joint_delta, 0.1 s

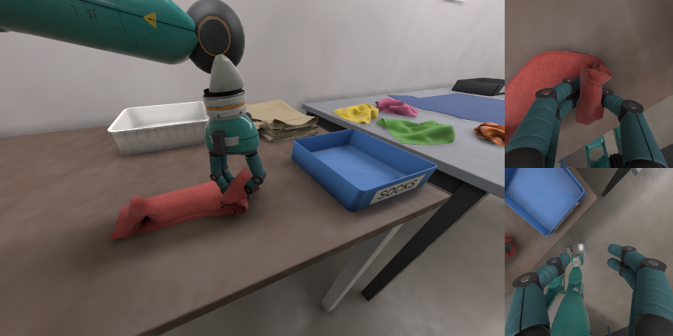R joints 85 84 -58 108 -76 99 -33, 415 -316 281, 1 1 -100, -20 -98 -1, 56, tips 0 -37 146, 12 36 147, -12 36 147. L joints 79 42 -80 97 -98 73 -31, 434 69 33, -2 -10 -99, -21 -97 10, 3, tips 0 11 146, 12 -10 147, -12 -9 147. Torso joints 484. Base. Head 8 35. Camera 195 12 257, 81 11 -57, 14 -99 0

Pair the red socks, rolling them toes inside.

R500499500500500500500501t500500500i500500500m500500500 L462543541511544448450497t500474486i500521490m500520490 B500500500
